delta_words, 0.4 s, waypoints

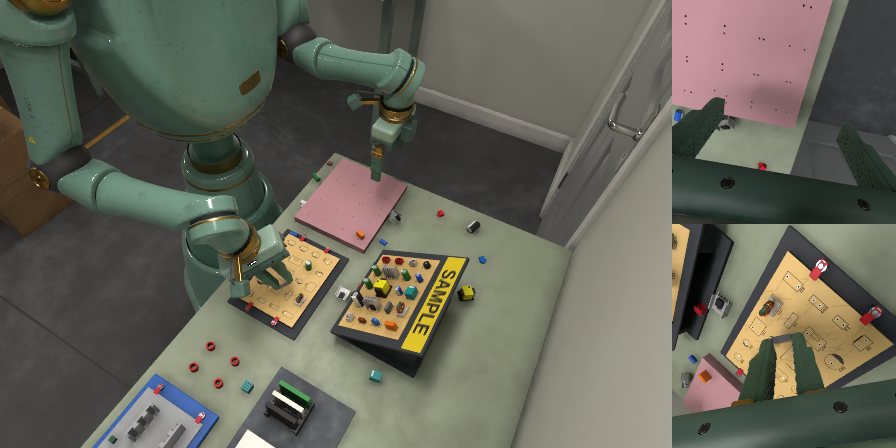R -93 729 442, 41 91 6, -86 41 -31, 17. L 124 688 727, 0 100 0, 51 0 86, 110. Base. Camera 1585, 1 79 62, 100 -1 0

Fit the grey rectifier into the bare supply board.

R right 1 down 1 near 1 tipnear 13 ccw 10 close 3 L right 0
